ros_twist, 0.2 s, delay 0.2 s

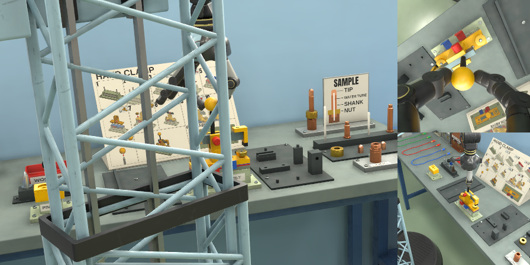R 265 -411 226, 0 0 -100, 85 53 0, 29, tips 0 -28 176, 30 120 161, 0 24 178, -30 120 161. Camera -952 478 585, 79 -55 -28, -59 -81 -7

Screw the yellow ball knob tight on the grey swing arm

twist: {linear: {x: 0.000, y: 0.000, z: 0.000}, angular: {x: -0.01, y: 0.00, z: 0.52}}
gripper: {position: 0.014}
thumb: {thumb_x: 0.000, thumb_y: 0.005, thumb_z: -0.003}
index: {index_x: 0.000, index_y: -0.023, index_z: 0.016}
middle: {middle_x: 0.000, middle_y: 0.000, middle_z: 0.000}
ring: {ring_x: 0.000, ring_y: -0.016, ring_z: 0.012}
